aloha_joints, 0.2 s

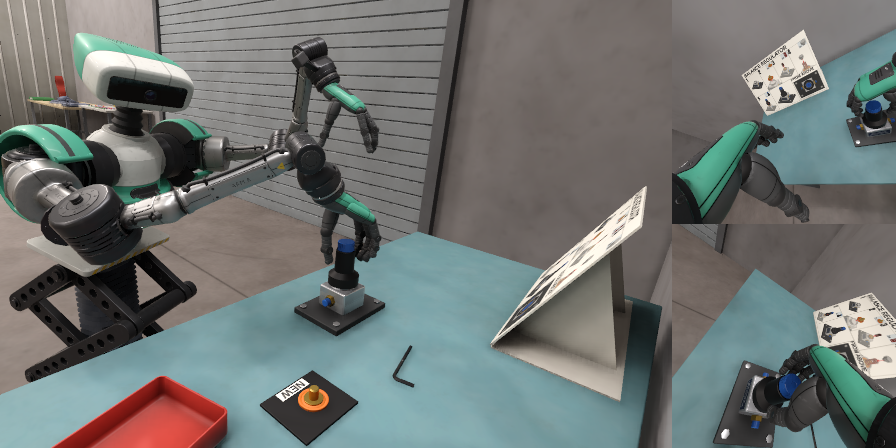R joints 96 27 -57 66 82 -78 -17, 673 -97 119, 0 0 -100, 62 79 0, 49, tips 16 15 124, 21 78 125, 4 79 126, -13 78 122, -28 81 109. L joints 105 19 -39 82 47 -115 37, 598 118 296, 0 0 -100, -100 0 0, 96, tips 15 12 123, 21 -106 124, 4 -106 125, -13 -107 122, -28 -104 102. Torso joints 155. Camera 849 -761 399, -27 91 -31, 95 31 7
[1.835, 0.337, -0.684, 1.433, 0.821, -2.009, 0.647, 1.00, 0.015, 0.012, 0.123, 0.021, -0.106, 0.124, 0.004, -0.106, 0.125, -0.013, -0.107, 0.122, -0.028, -0.104, 0.102, 1.683, 0.474, -0.995, 1.160, 1.432, -1.368, -0.301, 0.51, 0.016, 0.015, 0.124, 0.021, 0.078, 0.125, 0.004, 0.079, 0.126, -0.013, 0.078, 0.122, -0.028, 0.081, 0.109, 0.155]

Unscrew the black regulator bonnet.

[1.838, 0.336, -0.684, 1.432, 0.821, -2.011, 0.647, 1.00, 0.015, 0.012, 0.123, 0.021, -0.106, 0.124, 0.004, -0.106, 0.125, -0.013, -0.107, 0.122, -0.028, -0.104, 0.102, 1.701, 0.510, -1.053, 1.245, 1.368, -1.326, -0.081, 0.51, 0.015, 0.015, 0.124, 0.021, 0.079, 0.125, 0.004, 0.079, 0.126, -0.013, 0.079, 0.122, -0.028, 0.081, 0.109, 0.154]
